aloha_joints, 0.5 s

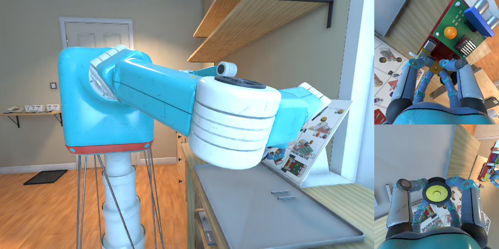R joints 37 70 -35 102 114 -70 -19, 434 -271 926, 0 69 -72, 70 52 49, 49, tips 0 -31 122, 32 0 122, 0 32 123, -31 0 122. L joints 89 29 -68 83 -87 97 -116, 465 53 985, -7 3 -100, -99 13 7, 19, tips 0 16 122, 17 0 122, 0 -16 122, -15 0 122. Torso joints 432. Base. Camera 63 -761 1111, 27 95 -17, 96 -27 -1
[1.553, 0.505, -1.185, 1.446, -1.511, 1.701, -2.018, 0.15, 0.000, 0.016, 0.122, 0.017, 0.000, 0.122, 0.000, -0.016, 0.122, -0.015, 0.000, 0.122, 0.638, 1.216, -0.608, 1.777, 1.994, -1.217, -0.331, 0.39, 0.000, -0.031, 0.122, 0.032, 0.000, 0.122, 0.000, 0.032, 0.123, -0.031, 0.000, 0.122, 0.432, 0.000, 0.000, 0.000]

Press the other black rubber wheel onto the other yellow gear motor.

[1.554, 0.504, -1.183, 1.442, -1.508, 1.704, -2.020, 0.03, -0.001, -0.008, 0.105, -0.014, -0.010, 0.099, -0.006, 0.018, 0.097, 0.019, -0.008, 0.095, 0.610, 1.048, -0.563, 1.708, 2.093, -1.151, -0.394, 0.27, 0.000, -0.004, 0.110, -0.006, 0.000, 0.102, 0.000, -0.006, 0.102, 0.005, 0.000, 0.103, 0.432, 0.000, 0.000, 0.000]
